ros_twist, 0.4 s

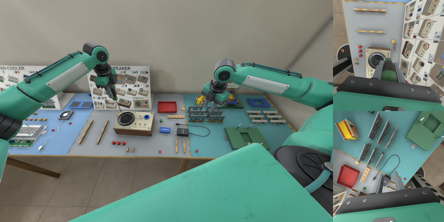R 424 -373 188, 0 0 -100, -94 -34 0, 30. L 665 85 225, 2 5 -100, 87 -49 -1, 29. Base. Head -20 49. Camera 128 -28 616, 62 -23 -75, -34 -94 0

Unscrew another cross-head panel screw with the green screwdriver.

right_twist: {linear: {x: 0.027, y: 0.063, z: -0.004}, angular: {x: 0.00, y: 0.00, z: 0.09}}
right_gripper: {position: 0.068}
left_twist: {linear: {x: -0.005, y: 0.007, z: 0.051}, angular: {x: 0.00, y: 0.00, z: 0.00}}
left_gripper: {position: 0.000}
cmd_vel: {linear: {x: 0.000, y: 0.000}, angular: {z: 0.000}}
head: {pan: 0.00, tilt: 0.00}
